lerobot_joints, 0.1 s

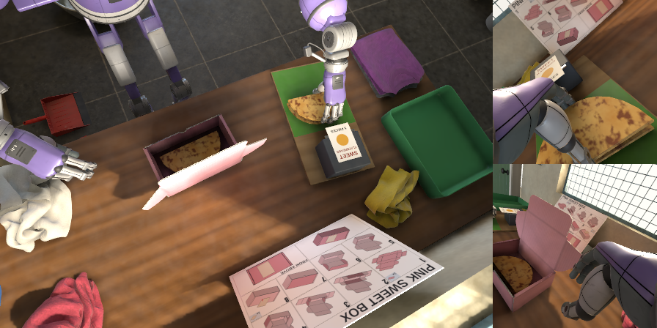R joints 103 77 -61 112 96 -54 13, 517 -243 219, 4 31 -95, 90 40 17, 40, tips 15 19 124, 23 74 125, 6 74 125, -10 40 66. L joints 94 67 -69 74 89 -48 -13, 596 432 51, 0 0 -100, -97 26 1, 93, tips 15 10 124, 21 -98 126, 4 -98 126, -13 -95 121. Torso joints 375. Base. Camera 823 -44 843, -20 20 -96, 47 88 8
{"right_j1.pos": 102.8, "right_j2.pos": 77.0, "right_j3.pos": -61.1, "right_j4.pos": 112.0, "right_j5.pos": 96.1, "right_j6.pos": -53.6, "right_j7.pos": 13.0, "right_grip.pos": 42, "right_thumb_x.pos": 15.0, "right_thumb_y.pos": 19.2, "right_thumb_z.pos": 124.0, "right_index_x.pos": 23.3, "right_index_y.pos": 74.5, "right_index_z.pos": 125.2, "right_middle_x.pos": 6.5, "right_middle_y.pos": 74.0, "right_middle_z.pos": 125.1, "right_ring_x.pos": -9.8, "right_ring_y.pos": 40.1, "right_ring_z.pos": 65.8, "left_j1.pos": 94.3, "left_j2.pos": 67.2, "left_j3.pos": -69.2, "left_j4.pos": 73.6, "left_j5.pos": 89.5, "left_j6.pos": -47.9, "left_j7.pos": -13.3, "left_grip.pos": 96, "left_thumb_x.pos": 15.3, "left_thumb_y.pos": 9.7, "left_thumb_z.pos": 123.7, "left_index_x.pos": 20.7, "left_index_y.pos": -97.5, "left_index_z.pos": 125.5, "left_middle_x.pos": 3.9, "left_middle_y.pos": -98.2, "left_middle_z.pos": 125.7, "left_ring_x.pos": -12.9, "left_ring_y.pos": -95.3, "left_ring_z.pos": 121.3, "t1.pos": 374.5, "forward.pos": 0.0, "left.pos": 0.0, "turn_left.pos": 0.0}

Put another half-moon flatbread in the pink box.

{"right_j1.pos": 102.7, "right_j2.pos": 77.0, "right_j3.pos": -61.1, "right_j4.pos": 112.0, "right_j5.pos": 96.1, "right_j6.pos": -53.6, "right_j7.pos": 13.0, "right_grip.pos": 42, "right_thumb_x.pos": 14.9, "right_thumb_y.pos": 19.1, "right_thumb_z.pos": 124.0, "right_index_x.pos": 23.2, "right_index_y.pos": 75.0, "right_index_z.pos": 124.9, "right_middle_x.pos": 6.5, "right_middle_y.pos": 74.2, "right_middle_z.pos": 125.1, "right_ring_x.pos": -9.8, "right_ring_y.pos": 40.1, "right_ring_z.pos": 65.9, "left_j1.pos": 98.9, "left_j2.pos": 68.5, "left_j3.pos": -67.2, "left_j4.pos": 77.7, "left_j5.pos": 87.2, "left_j6.pos": -54.4, "left_j7.pos": -8.9, "left_grip.pos": 81, "left_thumb_x.pos": 15.7, "left_thumb_y.pos": -10.3, "left_thumb_z.pos": 127.8, "left_index_x.pos": 20.1, "left_index_y.pos": -85.8, "left_index_z.pos": 126.9, "left_middle_x.pos": 4.1, "left_middle_y.pos": -94.0, "left_middle_z.pos": 126.0, "left_ring_x.pos": -12.8, "left_ring_y.pos": -93.1, "left_ring_z.pos": 121.4, "t1.pos": 374.7, "forward.pos": 0.1, "left.pos": -0.2, "turn_left.pos": 0.0}
